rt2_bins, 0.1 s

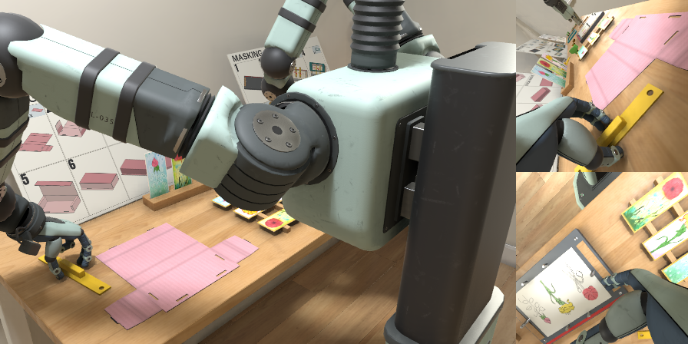R 339 -273 121, 0 -93 -37, 0 37 -93, 81, tips 12 -10 103, 20 89 104, 5 90 105, -8 34 55. L 449 308 15, 0 0 -100, -14 99 0, 33, tips 12 -16 105, 20 -62 106, 5 -62 105, -8 -34 55. Base. Camera -272 583 531, 62 -66 -43, -73 -68 0

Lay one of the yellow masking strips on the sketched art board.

0 128 128 128 128 128 128 2 128 128 128 128 128 128 128 128 128 128 128 128 128 128 128 128 128 128 182 128 126 128 128 130 128 128 130 128 128 128 128 128 128 128
